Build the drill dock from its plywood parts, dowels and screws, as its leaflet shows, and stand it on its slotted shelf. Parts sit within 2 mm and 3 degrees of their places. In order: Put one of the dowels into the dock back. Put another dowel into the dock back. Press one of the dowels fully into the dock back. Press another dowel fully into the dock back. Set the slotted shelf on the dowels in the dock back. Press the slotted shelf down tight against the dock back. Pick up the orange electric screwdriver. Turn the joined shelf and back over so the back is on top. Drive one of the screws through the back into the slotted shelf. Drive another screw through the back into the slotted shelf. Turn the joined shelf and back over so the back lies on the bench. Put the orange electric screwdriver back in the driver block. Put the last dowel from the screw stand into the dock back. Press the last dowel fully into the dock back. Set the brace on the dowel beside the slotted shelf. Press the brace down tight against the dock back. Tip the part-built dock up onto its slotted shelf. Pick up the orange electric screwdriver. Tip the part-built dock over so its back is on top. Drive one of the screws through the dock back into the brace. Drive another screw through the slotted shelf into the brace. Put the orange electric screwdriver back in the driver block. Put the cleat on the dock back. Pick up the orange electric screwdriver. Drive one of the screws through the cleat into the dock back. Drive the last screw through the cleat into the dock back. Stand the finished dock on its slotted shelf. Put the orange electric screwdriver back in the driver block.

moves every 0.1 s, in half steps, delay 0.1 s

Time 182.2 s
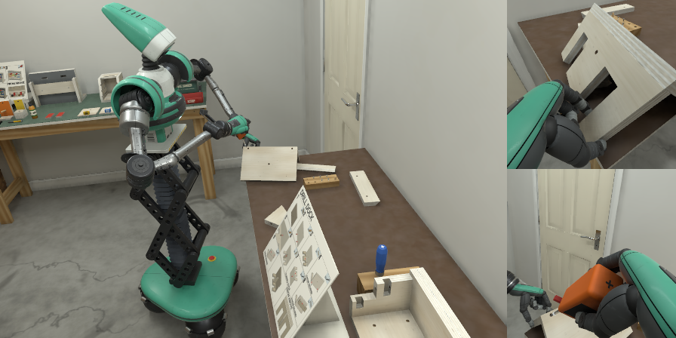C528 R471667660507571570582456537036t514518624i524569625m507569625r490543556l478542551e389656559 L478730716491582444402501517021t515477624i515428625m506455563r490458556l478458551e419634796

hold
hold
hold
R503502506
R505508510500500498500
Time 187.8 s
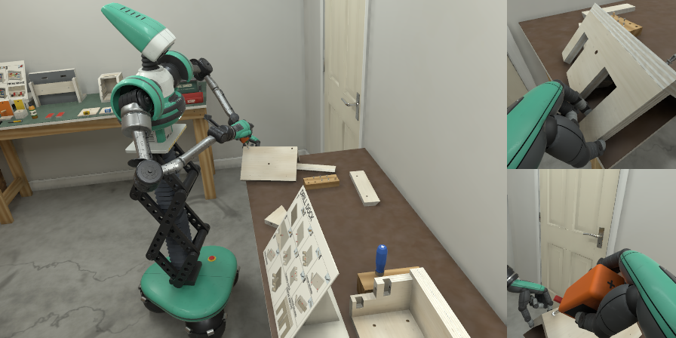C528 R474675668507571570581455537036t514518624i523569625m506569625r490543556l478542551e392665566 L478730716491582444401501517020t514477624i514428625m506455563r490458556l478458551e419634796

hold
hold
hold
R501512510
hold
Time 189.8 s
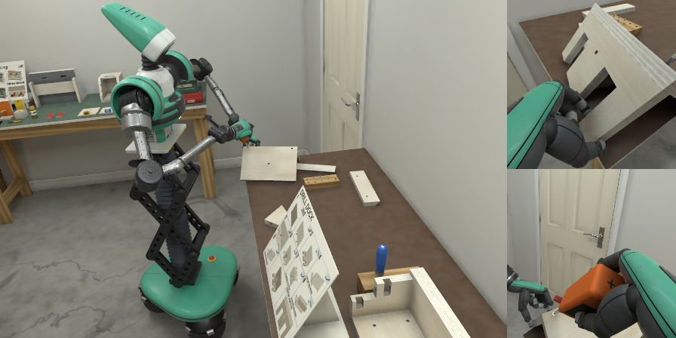C528 R474676669508571570581455537036t515518624i523569625m506569625r490543556l478542551e392665567 L478730716491582444401501517020t513477624i514428625m506455563r490458556l478458551e419634796

R501514510
hold
R501514510
hold
hold
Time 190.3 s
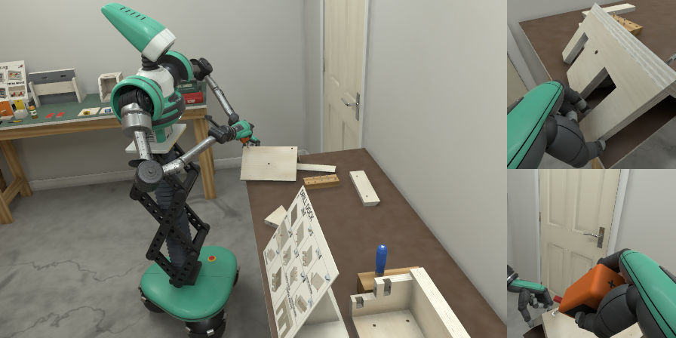C528 R474676669508571570581455537036t515518624i523569625m506569625r490543556l478542551e393666567 L478730716491582444401501517020t513477624i514428625m506455563r490458556l478458551e419634796

Rt510538487
R499514512 Lt507461484r500499500
hold
Rt503537488
R501514510
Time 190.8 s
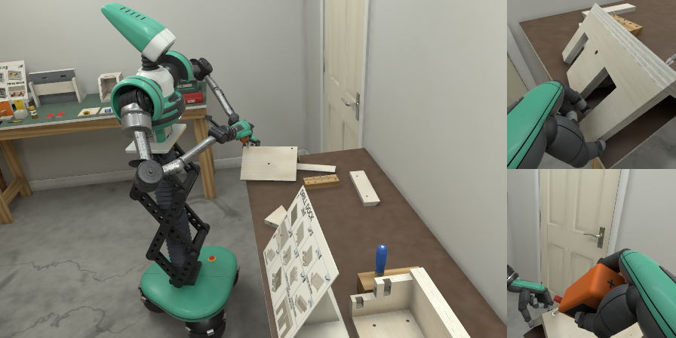C528 R474676669507571570581455537036t515518624i523569625m506569625r490543556l478542551e393666567 L478730717491582444401501517020t513477624i514428625m506455563r490457556l478458551e419634796

hold
Rt512537488e502500502
hold
Rt515538488e504498500
R499514510
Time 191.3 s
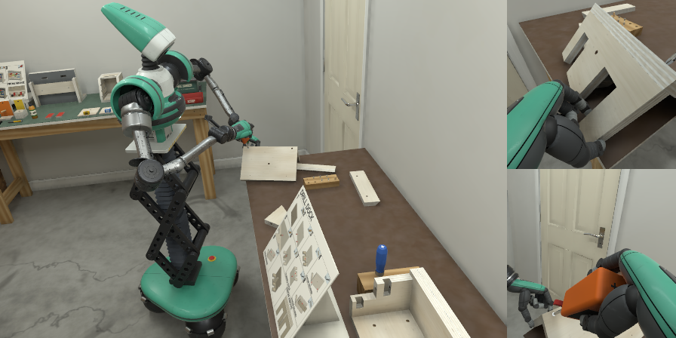C528 R474676670507571570581455537035t507518623i523567625m506570625r490543555l478542551e393665567 L478730717491582444401501517020t513477624i514428625m506455563r490457556l478458551e419634796

hold
Rt516538488
hold
R501516510t517538487m499481492
hold
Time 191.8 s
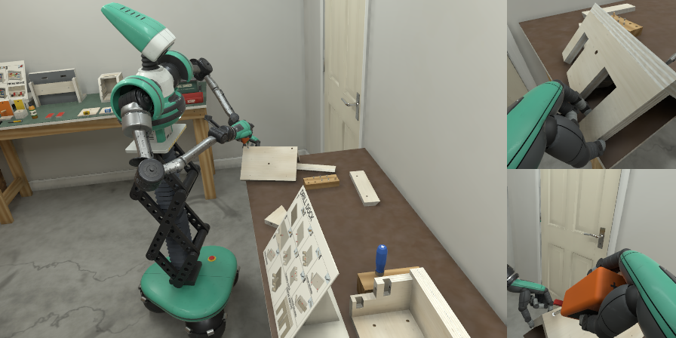C528 R474676670508571570581454537035t509518624i523567625m506570625r490543555l478542551e394664566 L478730717491582444401501517020t513477624i514428625m506455563r490457556l478458551e419634796

Rt509537488m499482493
hold
hold
hold
hold
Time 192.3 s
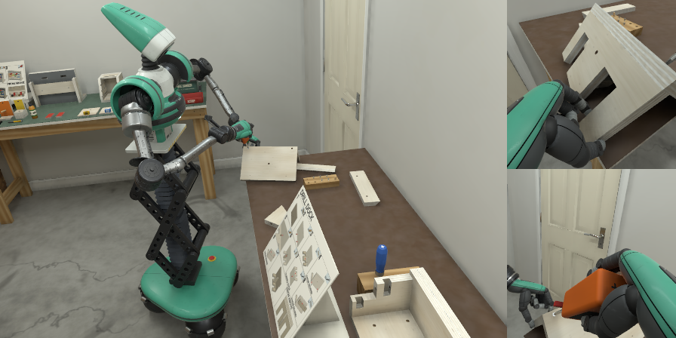C528 R474676670507571570581455537035t505518623i523566625m507570625r489543555l478542551e394664566 L478730717491582444401501517020t513477624i514428625m506455563r490457556l478458551e419634796

hold
hold
hold
hold
hold
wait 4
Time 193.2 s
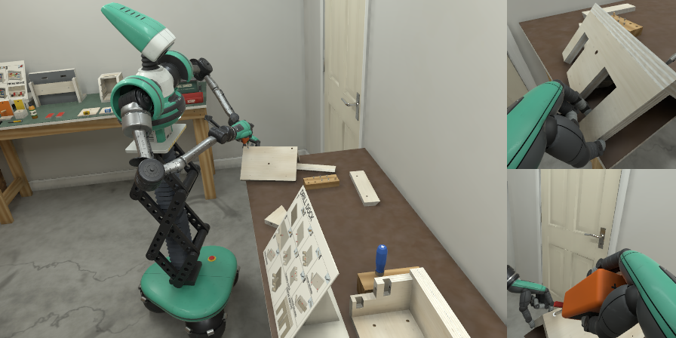C528 R474676670507571570581455537035t505518623i523565625m507570625r489543555l478542551e394664566 L478730717491582444401501517020t513477624i514428625m506455563r490457556l478458551e419634796

hold
R501514510498504502500
R499514512496504500500
R497512512496504500500
R499512512496504502500
R501514510496504502500
